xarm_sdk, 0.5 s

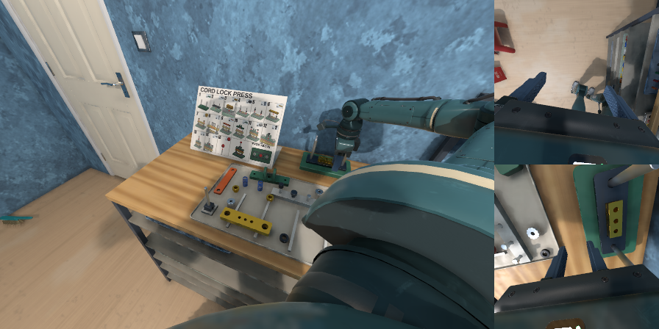R 265 -655 903, 0 -1 -100, 43 -90 1, 38. L 365 301 1037, 17 3 -99, 17 -99 0, 110. Base. Head -42 38. Camera 93 -58 1316, 58 -53 -62, -67 -74 0
right.set_servo_cartesian([265.3, -654.7, 902.9, 179.7, 0.3, 25.4])
right.set_gripper_position(292)
left.set_servo_cartesian([364.9, 300.5, 1036.5, -179.9, -9.9, 9.7])
left.set_gripper_position(846)
base.move(0.0, 0.0, 0.0)
head.move(-42.0, 38.1)

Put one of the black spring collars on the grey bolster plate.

right.set_servo_cartesian([207.6, -593.2, 892.2, 179.9, -0.1, 25.9])
head.move(-41.9, 38.1)
